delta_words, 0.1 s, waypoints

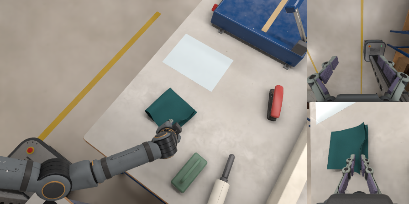R 86 937 323, 19 81 56, 63 34 -70, 15. L -778 756 713, 0 100 0, 81 0 -59, 106. Camera 975, 1 91 41, 100 -1 0

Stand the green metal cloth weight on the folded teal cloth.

R right 13 up 3 near 14 tipnear 3 tipright 3 L right 0 tipaway 0
